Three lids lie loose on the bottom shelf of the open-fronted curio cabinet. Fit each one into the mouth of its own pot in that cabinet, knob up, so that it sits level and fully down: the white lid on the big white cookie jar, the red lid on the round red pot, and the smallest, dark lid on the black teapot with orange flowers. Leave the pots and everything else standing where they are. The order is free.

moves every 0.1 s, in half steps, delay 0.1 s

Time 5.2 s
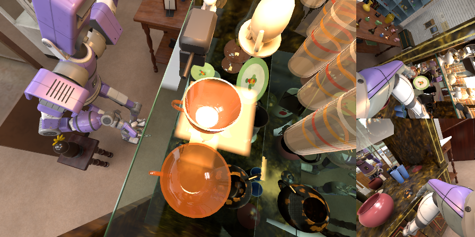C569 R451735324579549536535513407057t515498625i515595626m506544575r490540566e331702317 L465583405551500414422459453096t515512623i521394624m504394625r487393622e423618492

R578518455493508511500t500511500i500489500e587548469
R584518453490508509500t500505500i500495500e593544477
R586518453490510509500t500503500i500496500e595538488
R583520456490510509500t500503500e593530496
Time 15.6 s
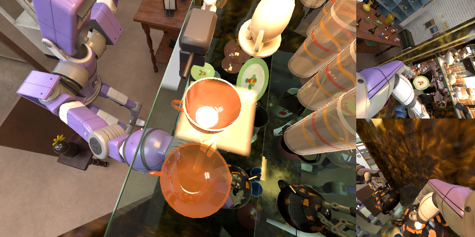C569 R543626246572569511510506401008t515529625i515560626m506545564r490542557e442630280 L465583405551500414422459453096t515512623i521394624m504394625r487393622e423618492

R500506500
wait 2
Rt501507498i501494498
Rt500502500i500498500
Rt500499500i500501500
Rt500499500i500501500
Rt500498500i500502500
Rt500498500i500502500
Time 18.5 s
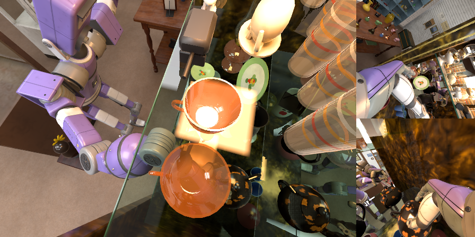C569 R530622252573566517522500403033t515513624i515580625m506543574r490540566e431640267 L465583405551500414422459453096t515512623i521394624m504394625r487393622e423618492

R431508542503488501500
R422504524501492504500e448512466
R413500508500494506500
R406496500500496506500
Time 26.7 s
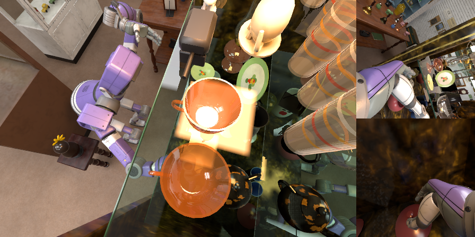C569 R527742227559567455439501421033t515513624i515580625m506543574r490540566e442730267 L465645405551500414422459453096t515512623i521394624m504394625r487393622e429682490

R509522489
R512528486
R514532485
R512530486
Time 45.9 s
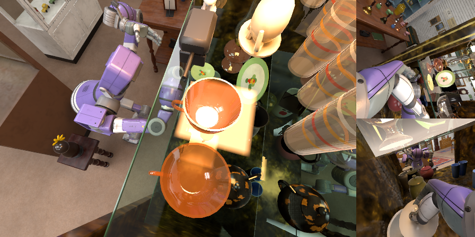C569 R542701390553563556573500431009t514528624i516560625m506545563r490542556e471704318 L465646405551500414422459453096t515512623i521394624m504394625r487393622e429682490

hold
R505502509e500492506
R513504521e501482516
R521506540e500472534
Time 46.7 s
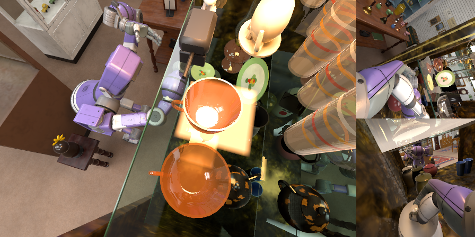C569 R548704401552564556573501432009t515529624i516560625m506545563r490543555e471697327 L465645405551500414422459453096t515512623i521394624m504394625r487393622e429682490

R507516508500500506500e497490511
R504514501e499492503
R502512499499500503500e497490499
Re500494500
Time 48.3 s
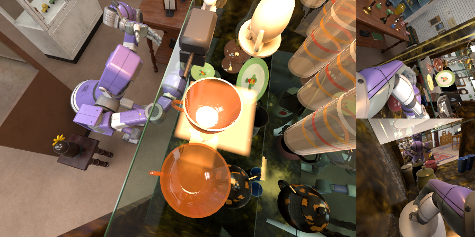C569 R550709403549567556573504432011t514527624i515561626m506545563r490543555e470692330 L465646405551500414422459453096t515512623i521394624m504394625r487393622e429682490

Rt501498500i500503500
Rt501493500i500510500m500499504r500498504
Rt500488500i499515500r500497506
Rt500488500i500514500m500499508r500497507
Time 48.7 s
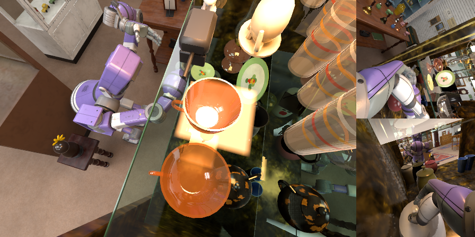C569 R550708403549567556573504432019t515522624i515568626m506544565r490542557e470692330 L465646405551500414422459453096t515512623i521394624m504394625r487393622e429682490

Rt500494500m500499507r500499506
Rt500498500m500500506r500500504
Rr500501503
Rm500500502
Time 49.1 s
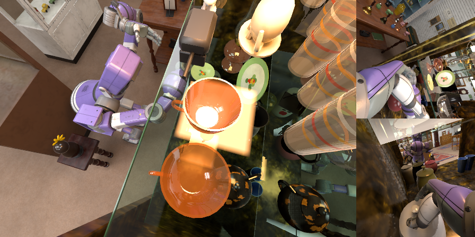C569 R550708403549567556573504432033t515513624i515580626m506544573r490540565e470692330 L465646405551500414422459453096t515512623i521394624m504394625r487393622e429682490

Rr500500501
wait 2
R499498498
R497492497499498498500
R492484494497496497500e497478484
R484478488497494497500e496464472
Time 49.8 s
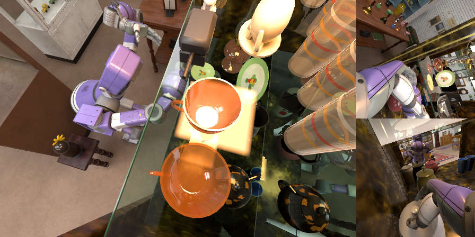C569 R549707403549567556574503432033t515513624i515580626m506543574r490540566e470692330 L465646405551500414422459453096t515512623i521394624m504394625r487393622e429682490

R470476484497492499500e491456459
R456474480497488499500e493464444
R440480481497484499500e491478438
R429492486500480500500e495496437
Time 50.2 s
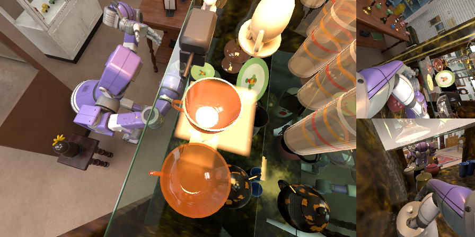C569 R541702399546567558578500438033t515513624i515580626m506543574r490540566e468683321 L465645405551500414422459453096t515512623i521394624m504394625r487393622e429682490

R429498493500480500500e496510447
R433502500500484500500e497508463
R449506505500488500500
R468506504498490501500
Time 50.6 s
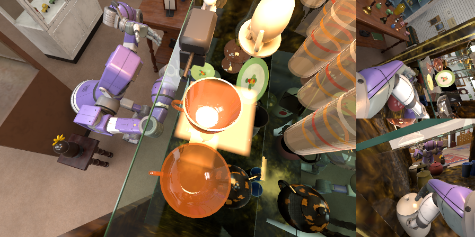C569 R526702398539566564586499448033t515513624i515580626m506543574r490540566e467683309 L465646405551500414422459453096t515512623i521394624m504394625r487393622e429682490

R484504501
R492500502501498502500
R499500503
hold
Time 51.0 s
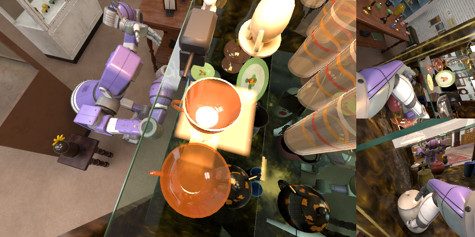C569 R522702399537567565587500451033t515513624i515580626m506543574r490540566e467684307 L465645405551500414422459453096t515512623i521394624m504394625r487393622e429682490

hold
hold
hold
hold
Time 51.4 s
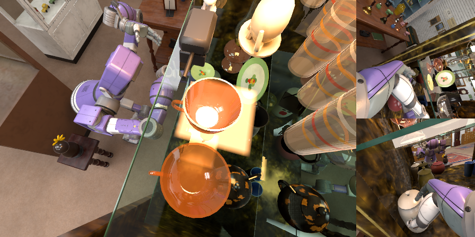C569 R522702399536567565587500451033t515513624i515580626m506543574r490540566e467684307 L465646405551500414422459453096t515512623i521394624m504394625r487393622e429682490

hold
hold
hold
hold
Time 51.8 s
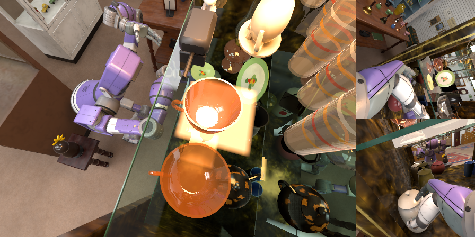C569 R522702399536567565587500451033t515513624i515580626m506543574r490540566e467684307 L465646405551500414422459453096t515512623i521394624m504394625r487393622e429682490

done
